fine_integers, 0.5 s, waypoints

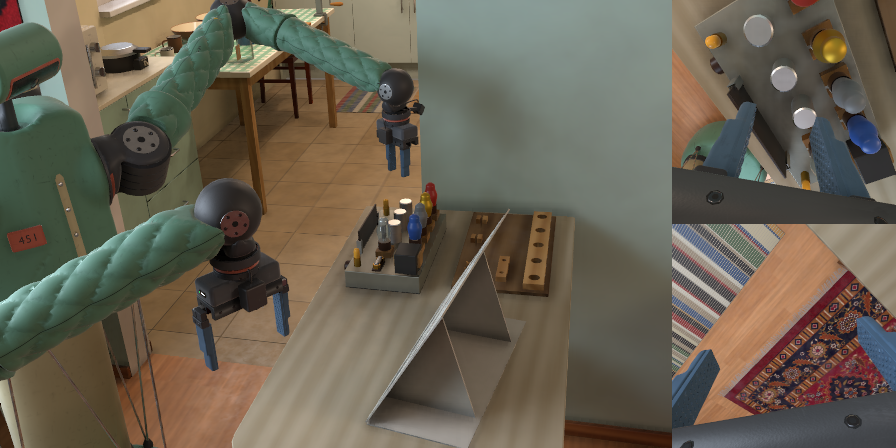R 797 68 330, 0 0 -100, 0 100 0, 110. L 268 832 214, 0 0 -100, 99 -10 0, 44. Base. Camera 1647 -378 972, -73 53 -44, 62 78 -8
79681,6767,32979,-6,-31398,37,11000,26770,83173,21400,23343,21011,-53,4448,0,0,0

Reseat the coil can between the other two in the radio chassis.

done
